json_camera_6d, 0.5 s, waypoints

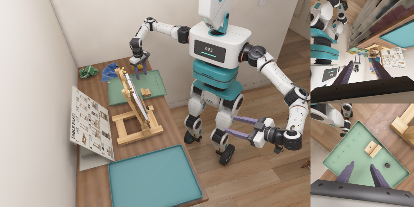R -98 -202 1568, 9 72 69, -68 55 -49, 62. L 363 99 1023, -60 -15 79, -63 70 -34, 70. Base. Camera 1042, -9 -72 -69
{"right": {"position": [-0.098, -0.202, 1.568], "rotation": [0.730, 0.422, -0.537, -0.677, 0.552, -0.486], "gripper": 0.062}, "left": {"position": [0.363, 0.099, 1.023], "rotation": [0.500, 0.698, 0.512, -0.629, 0.699, -0.340], "gripper": 0.070}, "base": [0.000, 0.000, 0.000]}

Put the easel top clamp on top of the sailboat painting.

{"right": {"position": [-0.077, -0.157, 1.552], "rotation": [0.982, 0.054, -0.181, -0.168, 0.689, -0.705], "gripper": 0.071}, "left": {"position": [0.363, 0.099, 1.023], "rotation": [0.500, 0.698, 0.512, -0.629, 0.699, -0.340], "gripper": 0.070}, "base": [0.000, 0.000, 0.000]}
